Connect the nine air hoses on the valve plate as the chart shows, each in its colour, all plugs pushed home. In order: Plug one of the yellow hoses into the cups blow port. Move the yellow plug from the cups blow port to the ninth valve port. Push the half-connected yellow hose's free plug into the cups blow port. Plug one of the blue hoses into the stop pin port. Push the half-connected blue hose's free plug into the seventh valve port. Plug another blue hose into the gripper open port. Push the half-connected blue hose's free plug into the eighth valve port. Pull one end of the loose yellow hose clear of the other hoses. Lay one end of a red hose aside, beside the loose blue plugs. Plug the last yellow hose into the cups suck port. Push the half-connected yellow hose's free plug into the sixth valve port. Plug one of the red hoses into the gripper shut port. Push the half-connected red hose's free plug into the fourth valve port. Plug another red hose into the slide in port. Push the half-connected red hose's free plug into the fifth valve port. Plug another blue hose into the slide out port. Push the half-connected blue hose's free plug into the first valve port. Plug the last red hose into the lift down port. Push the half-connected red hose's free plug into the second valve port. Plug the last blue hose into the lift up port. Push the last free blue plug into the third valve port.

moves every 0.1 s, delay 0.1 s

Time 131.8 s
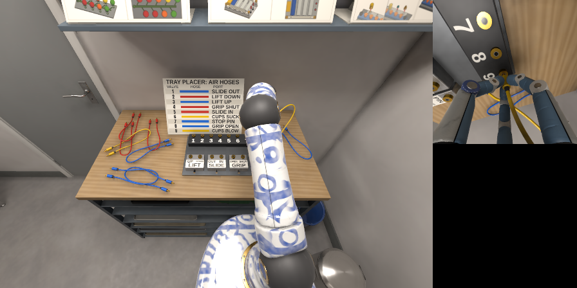C550 R562660411520597513568477570008t500490646i511506646m487507647e526567332 E500550

Rt501512494i479489486m523489486
Rt501514493i477488485m524488485
Rt501514492i477488484m524488484
Rt501514492
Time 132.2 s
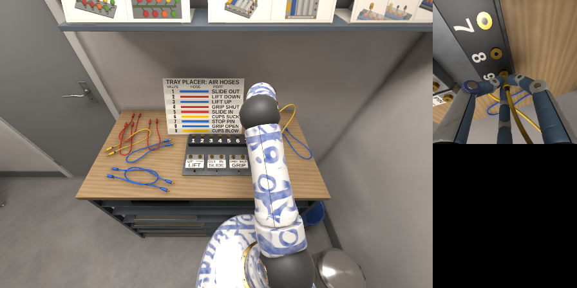C550 R562660411520597513568477570007t500491646i511506646m488507647e526567332 E500550

Rt501513492
Rt501513492
Rt501513493
R500503500
R500507500
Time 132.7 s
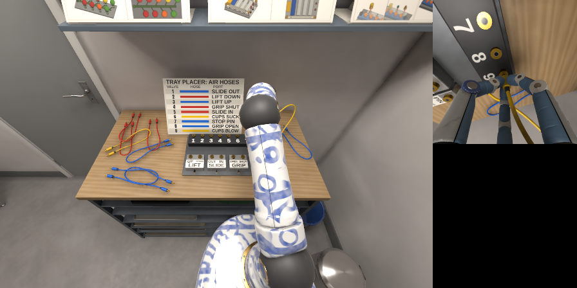C550 R562661411520597513568477570007t500491645i511506646m488507647e526567332 E500550

R501509500
R501509500
R501510500
R500510500
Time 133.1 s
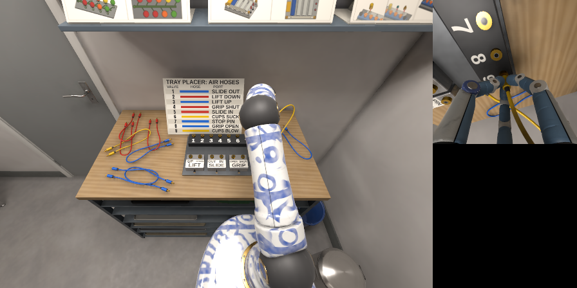C550 R562663411520597513568477570007t500491645i511506646m488507647e526568333 E500550

R500508500
hold
hold
R500505501t501506497i488494494m513494494
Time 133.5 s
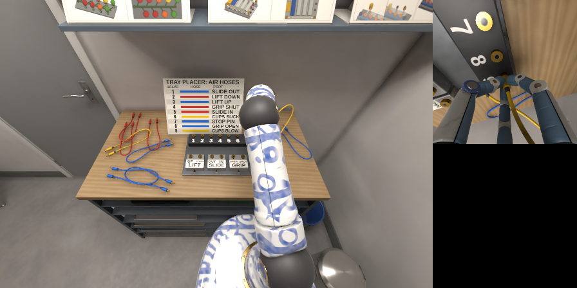C550 R562663411520597513568476570007t500492645i510506646m488507647e526568333 E500550

R500503501t500499500i499500500m501500500
R501503501i501500500m499500500
R501503501t500498500i501500500m499501500
Ri502501499m499501499
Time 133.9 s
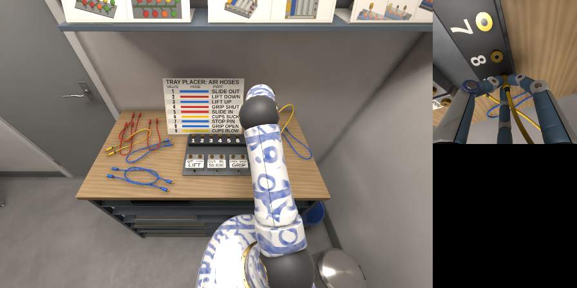C550 R562664411520597513568477570011t500490646i512506647m486508647e526569333 E500550

Rt500498500m499501500
R500498500t500491500i507504500m495504499
R500487500t500489501i505504501m496503500
R500475500t500492501i504503501m497502500
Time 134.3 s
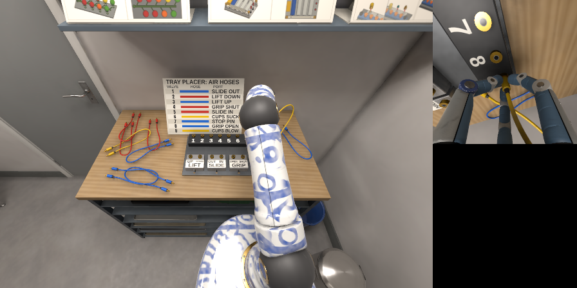C550 R562663411520597512568477570019t500484646i515508646m483510647e526568332 E500550

R499467500
R500467501
R500472501t500501500
R500480501
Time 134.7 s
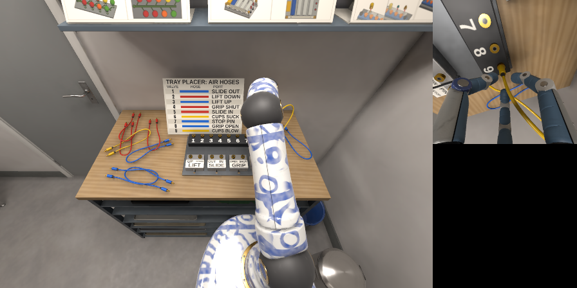C550 R562650411520597513568477570027t500478647i518510647m481511647e526563329 E500550

R500489500
R500496500
R500500500
hold
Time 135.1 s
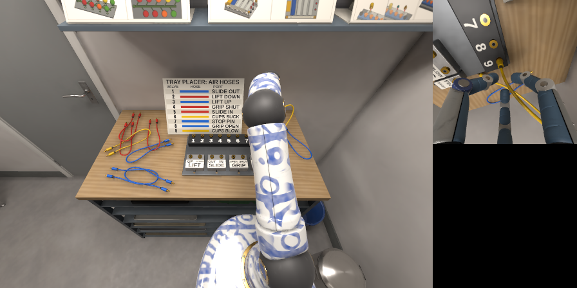C550 R561646411520597513568477570026t500479647i518510647m481511647e526562328 E500550

hold
hold
R491492483496492502500t500496500i504502500m497502500
R485486467492484505500
R495489458491479507500t500496500
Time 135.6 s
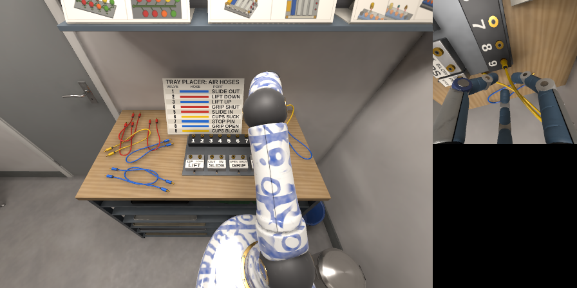C550 R558643405516598510560483578031t500477647i520511647m480512647e527557324 E500550

R512500459490479508500
R528510466490479508500
R536514474492480508500
R534514484494484507500
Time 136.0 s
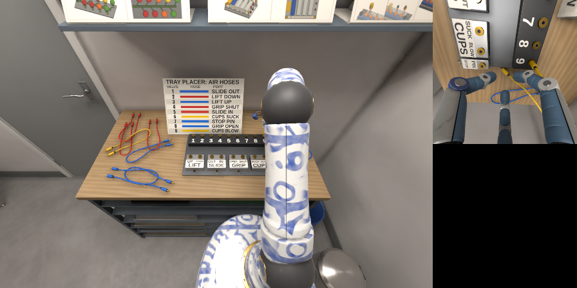C550 R566646390504600500535498594034t500475647i522512647m478513647e537552320 E500550

R526511492496488506500
R514507497
R505502499499498501500
hold
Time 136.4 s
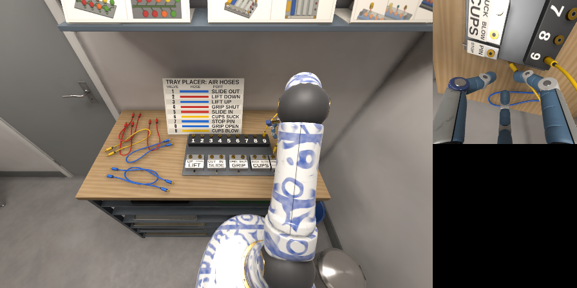C550 R573649387498600497525504597034t500475647i522512647m478513647e543554322 E500550

R500500500
hold
hold
Rt500484500i497498500m504498500
hold
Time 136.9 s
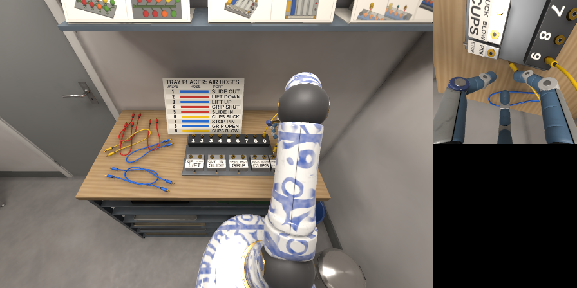C550 R573649387498600496524504597035t500472647i521512647m479513647e543554322 E500550

hold
hold
Ri499500500
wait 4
R503511508501510499500e496509509
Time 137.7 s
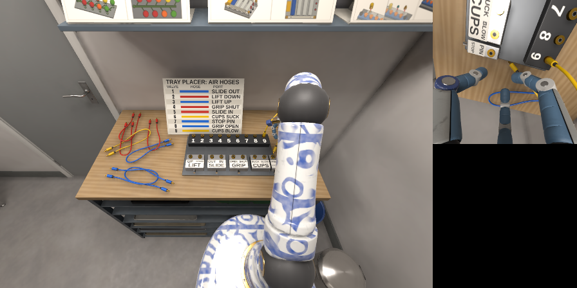C550 R573649387498600496525504597039t500459647i518511647m482511647e543554322 E500550

R506523516502519498500
R506531520503522498500
R508532519504521499500
R507533515503515499500
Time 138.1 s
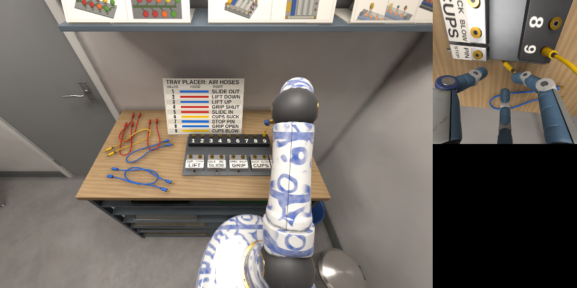C550 R576659394500600499548501588039t500459647i518511647m482511647e543564330 E500550

R507534511502509499500
R504530507
R502522503
R501511501
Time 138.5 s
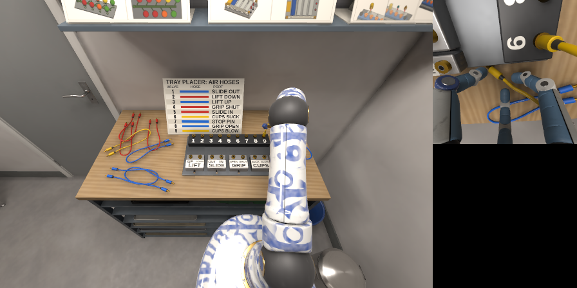C550 R578672398501600501558499582039t500459647i518511647m482511647e544572335 E500550

R500504500
hold
hold
hold
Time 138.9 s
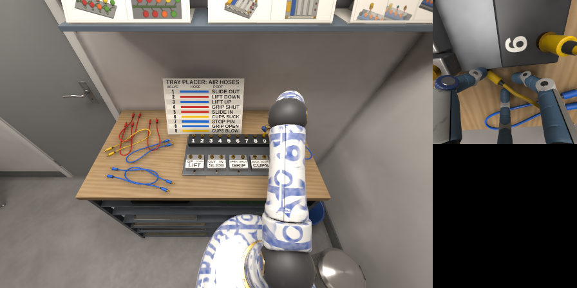C550 R578674399501600501558498582039t500459647i518511647m482511647e545572335 E500550

hold
hold
hold
hold
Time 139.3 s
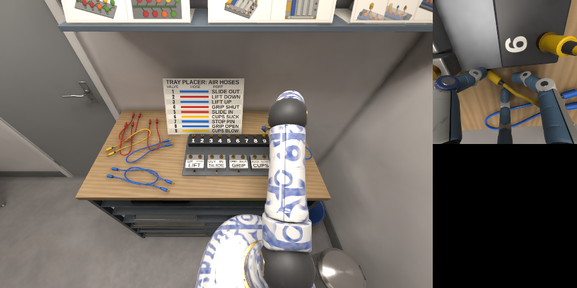C550 R578674399501600501558498582039t500459647i518511647m482511647e545572335 E500550

Ri497498500m503498500
hold
hold
Ri497498500m503498500
Ri497498500m503498500
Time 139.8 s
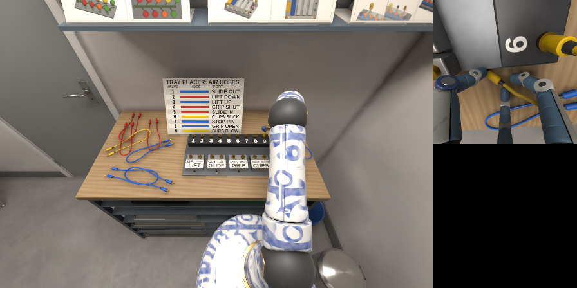C550 R578674399501600501558498582035t500459647i516509647m485509647e545572335 E500550

Ri497498500
Ri497498500m503498500
Ri497498500m503498500
Ri497498500m503498500
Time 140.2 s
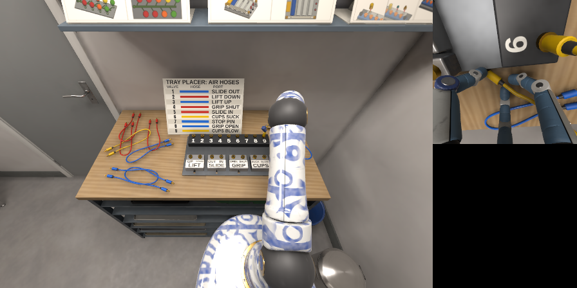C550 R578674399501600501558498582030t500459647i512507647m488507647e545572335 E500550

Ri497498500m503498500
Ri497498500m504498499
Ri497498500
R500498500
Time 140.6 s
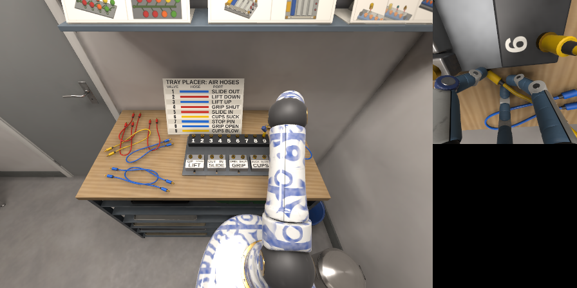C550 R578674399501600501558498582025t500459647i509505647m492505647e545572335 E500550

R500492499498498502500m501499500
R500486498496495504500
R499485496494494505500
R497487494494494504500
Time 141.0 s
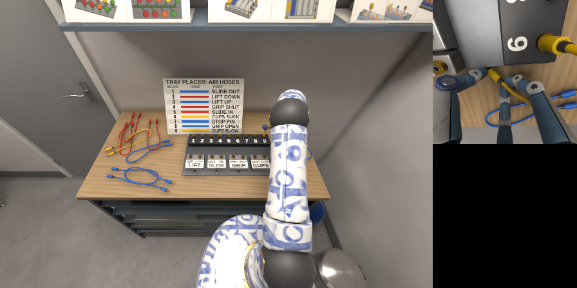C550 R578671398497600498554503584023t500459647i508504647m493504647e547572335 E500550

R495489492494493504500
R495490491494494504500
R497494494496496502500
R498498498
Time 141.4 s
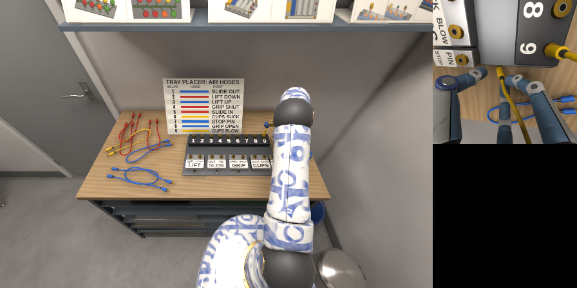C550 R576666394493599489546513588023t500459647i508504647m493504647e548571335 E500550

hold
hold
hold
hold
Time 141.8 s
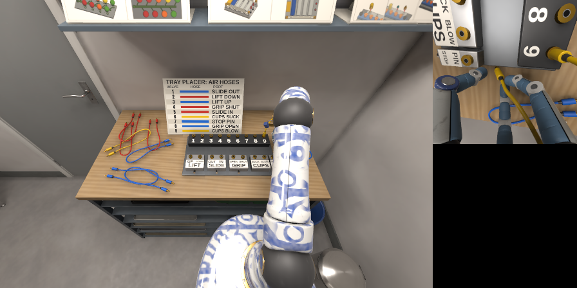C550 R576666394493599488545514588023t500459647i508504647m493504647e547571335 E500550

hold
Rt500508501
Rt500504503
Rt500504503
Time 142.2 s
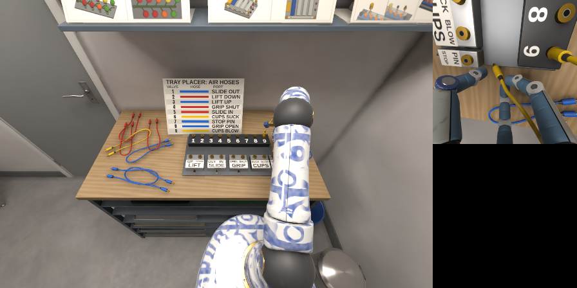C550 R576666394493599488545514588020t500462647i508504647m493504647e548571335 E500550

Rt500505502
Rt500506502
Rt500508501
Rt500509500
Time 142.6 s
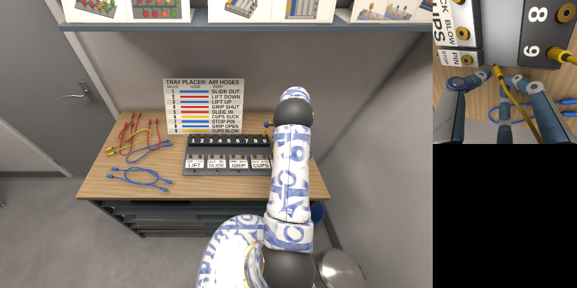C550 R576666394493599488545514588017t500468650i508504647m493504647e548571335 E500550

Rt500511499
Rt500511498
Rt500511498
Rt500511497
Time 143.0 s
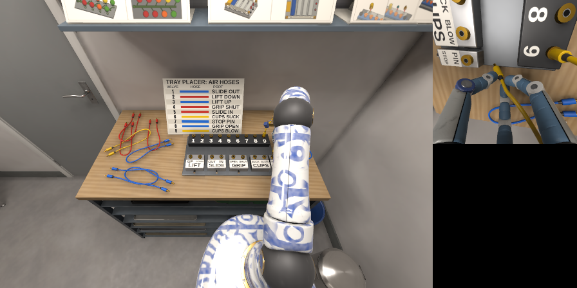C550 R576666394493599488545514588008t500481649i508504647m493504647e548571335 E500550

Rt500512497
R500498500t500513495
R500481500t500514494
R500462501t500516491
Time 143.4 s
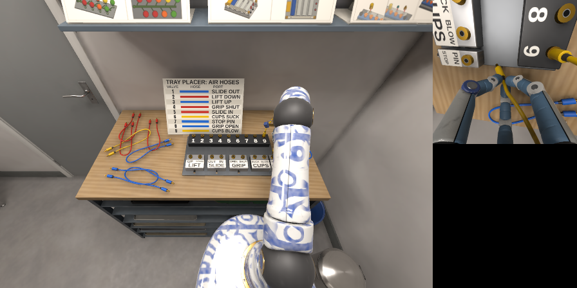C550 R576665394493599488545514588004t500488648i507506647m493506647e547570334 E500550

R500467501
R500486500t500512492i498494498
Rt500510493i497491496m502495498
Rt500508494i496489495m503494497
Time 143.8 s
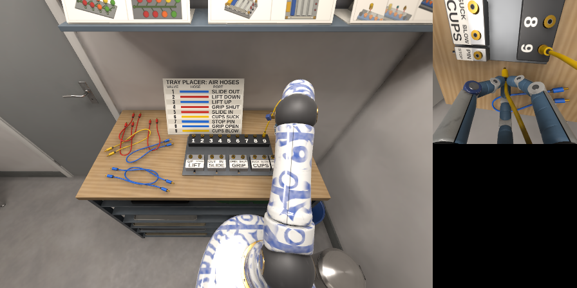C550 R576655394493599488545514588004t500492646i508507647m492506648e547567332 E500550

Rt500507495m504492496
Rt500506497i496489497m506492496
hold
R495498496501496500500
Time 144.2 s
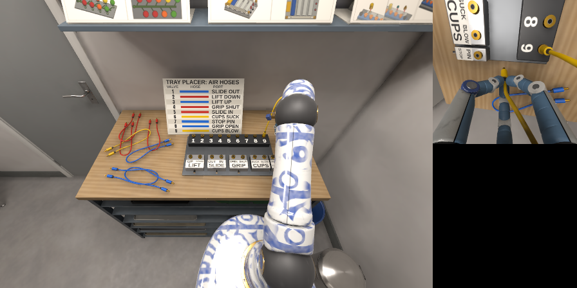C550 R576655394493599488545514588003t500490646i508505647m492503647e547567332 E500550

R487495489505488500500
R480491482508480499500
R479489480509478498500
R480489481509478497500
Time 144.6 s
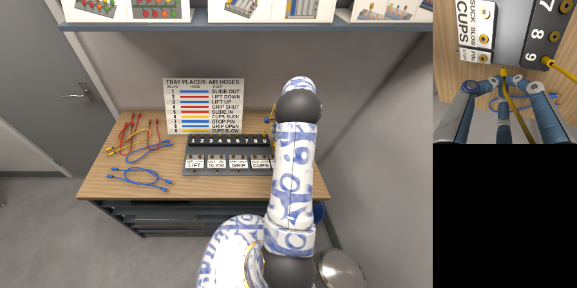C550 R570652389495600495527506596004t500489647i508505648m491502647e542555323 E500550

R481490482508477496500
R481490481507477496500
R481490481507478496500
R482491483506480495500
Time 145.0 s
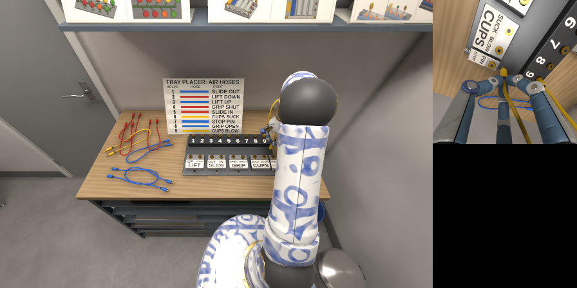C550 R562648381501600507494493600004t500489647i508505648m491502647e538543310 E500550

R485492486505484496500
R490495491503490497500
R496498496501495499500
hold
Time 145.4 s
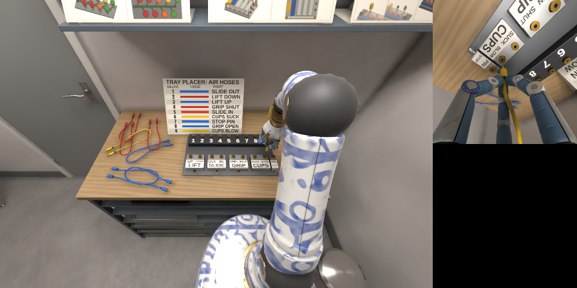C550 R556646376504599514473487596004t500489647i508505648m491502647e537539302 E500550

hold
hold
hold
hold
R500507501501501499500
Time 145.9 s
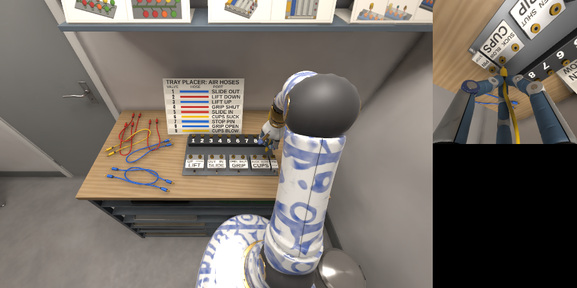C550 R556646376503599514473488595004t500489647i508505648m491502647e537539302 E500550

R500513502502501497500
R500511502
hold
hold
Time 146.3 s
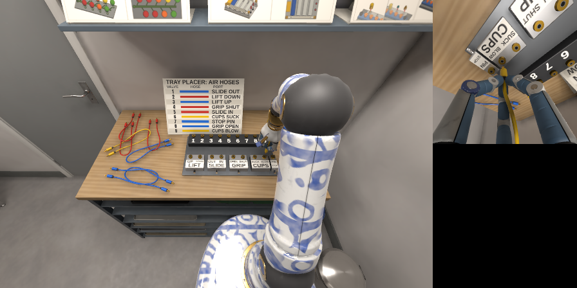C550 R556650377506599515473487595004t500489647i508505648m491502647e536540304 E500550

hold
R498505495
R496509492
R497507494
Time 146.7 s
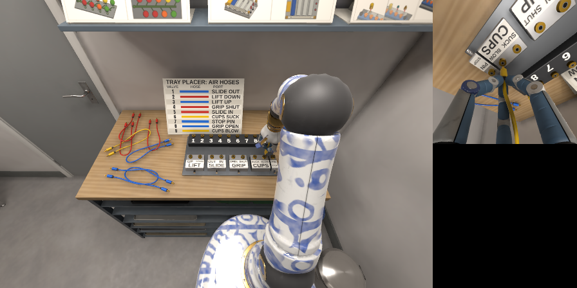C550 R555652375506599516473487595004t500489647i508505648m491502647e536540304 E500550

hold
hold
hold
R500501500
R501503501
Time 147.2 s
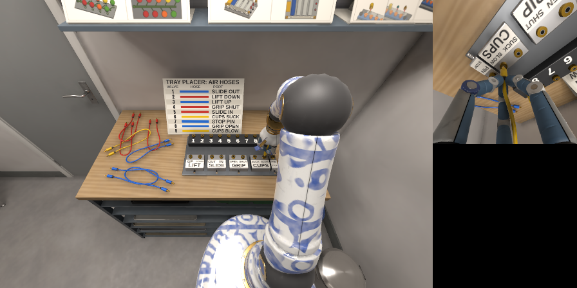C550 R555653374506599516473487595004t500489647i508505648m491502647e536540304 E500550

R502505502
R502505502
R501504502
R501503502
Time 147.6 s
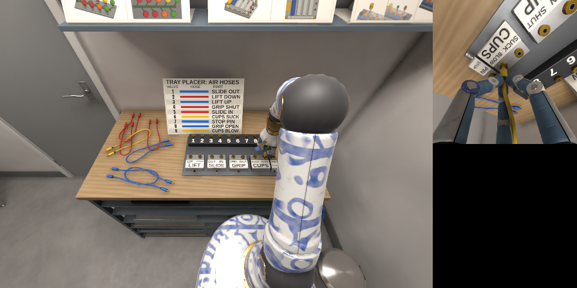C550 R556655375506599515473487595004t500489647i508505648m491502647e536541306 E500550

R502503501
R501503500
R500504500e497502503
R500506500e497503504
